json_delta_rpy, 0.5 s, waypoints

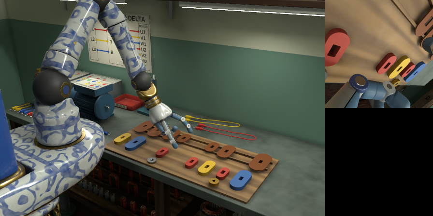R 404 -207 75, 8 -52 -85, 13 -84 53, 100, tips 0 27 99, 63 36 147, -63 36 147. Base. Camera -529 -857 693, 73 55 -39, 59 -81 -3

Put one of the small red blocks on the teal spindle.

{"arm": {"position": {"x": -22.6, "y": -63.8, "z": -26.0}, "rotation": {"roll": -1.3, "pitch": -0.1, "yaw": -7.6}, "thumb": {"thumb_x": 0.0, "thumb_y": -0.4, "thumb_z": 0.0}, "index": {"index_x": -0.1, "index_y": 0.0, "index_z": 0.1}, "middle": {"middle_x": -0.7, "middle_y": -0.8, "middle_z": -0.5}}, "base": {"forward": 0.0, "left": -0.1, "turn_left": 0.0}}
